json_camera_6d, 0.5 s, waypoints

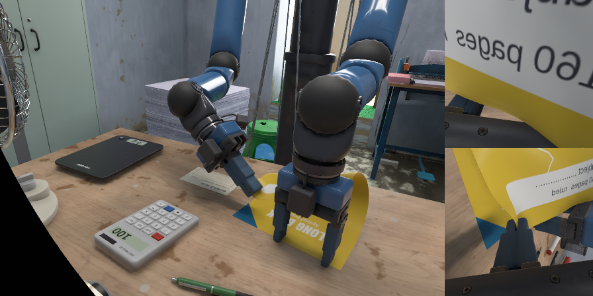R 54 73 534, 58 77 -27, 52 -60 -61, 2. L 127 150 456, -3 92 38, 77 27 -58, 70. Camera 325, 3 -92 -39
{"right": {"position": [0.054, 0.073, 0.534], "rotation": [0.631, -0.215, 0.745, 0.516, -0.601, -0.611], "gripper": 0.002}, "left": {"position": [0.127, 0.150, 0.456], "rotation": [0.637, -0.276, 0.719, 0.770, 0.270, -0.578], "gripper": 0.070}}

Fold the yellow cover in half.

{"right": {"position": [0.042, 0.114, 0.535], "rotation": [0.642, -0.279, 0.714, 0.515, -0.533, -0.671], "gripper": 0.000}, "left": {"position": [0.128, 0.155, 0.458], "rotation": [0.636, -0.278, 0.720, 0.771, 0.270, -0.577], "gripper": 0.070}}
